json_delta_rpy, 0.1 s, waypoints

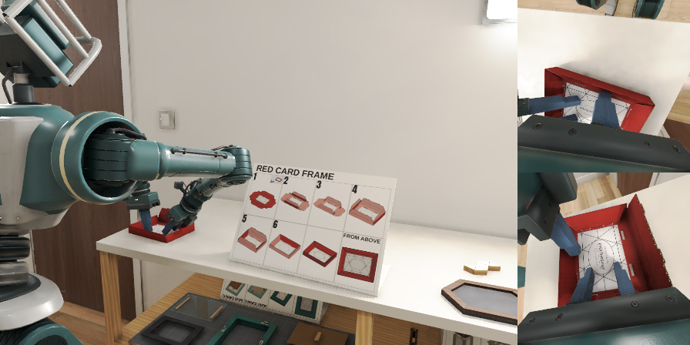R 492 32 817, -1 66 -75, 100 1 0, 36. L 445 87 823, 1 -21 -98, -1 98 -21, 0. Base. Camera -461 -854 1287, 85 48 -21, 50 -87 1

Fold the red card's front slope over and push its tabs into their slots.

{"right": {"position": {"x": -2.2, "y": -0.7, "z": -14.6}, "rotation": {"roll": -1.1, "pitch": 0.1, "yaw": 0.1}}, "left": {"position": {"x": 19.1, "y": 0.7, "z": 20.0}, "rotation": {"roll": 0.6, "pitch": 0.2, "yaw": 0.0}, "grip": 0.01}, "base": {"forward": 0.4, "left": -0.4, "turn_left": 0.0}}
